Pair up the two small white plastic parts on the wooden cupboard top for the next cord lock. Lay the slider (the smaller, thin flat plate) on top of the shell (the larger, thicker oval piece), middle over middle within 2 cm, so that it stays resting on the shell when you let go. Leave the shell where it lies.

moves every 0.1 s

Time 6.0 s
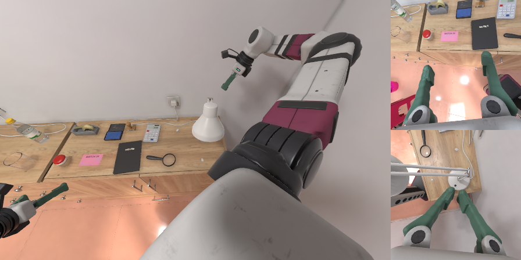C554 R538598389459591501541518590007e580534333 L373622277475573564594502534100e414602193

R514524505503508505500e507501494
R513525502503508505500e509501492
R512524499503508505500e509504493
R512523498504508505500e509503492
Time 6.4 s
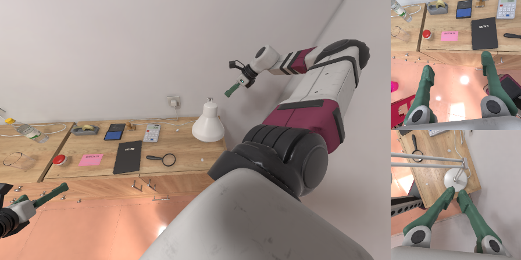C554 R543608389452587510550518585007e584536330 L373621277475573563594502534100e414602193

R514528495505511506500e512502489
R515532491507514508500e516506485
R515533487507516507500e520511480
R514533483507517506500e525523473
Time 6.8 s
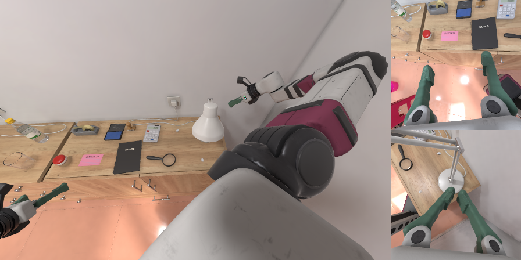C554 R550622384447580529565516574007e591539323 L373622277475573563594502534100e414602193

R510533479507517504500
R507533477507517503500
R504533475505517501500
R500535472503516500500
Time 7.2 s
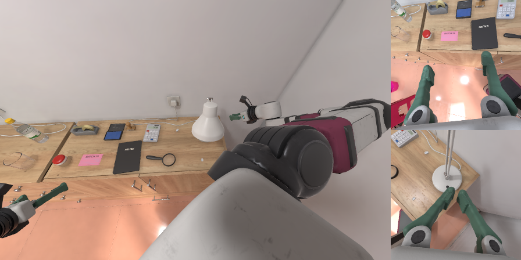C554 R553637374454574550582513556007e601557306 L373621277475573563594502534100e413601193

R495537470501515499500
R490539467499515498500
R486540468498514497500
R483540469496513497500
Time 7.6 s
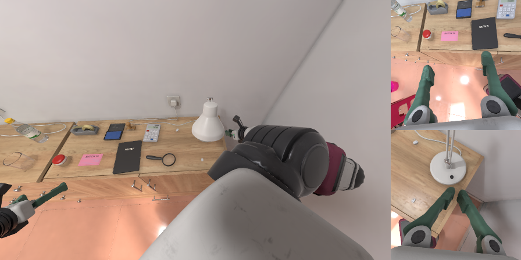C554 R548655360468575558593511536007e597585283 L373621277475573563594502535100e413602193

R479540470494512496500
R476539470492512496500
R473538470491512496500
R471536470490511495500
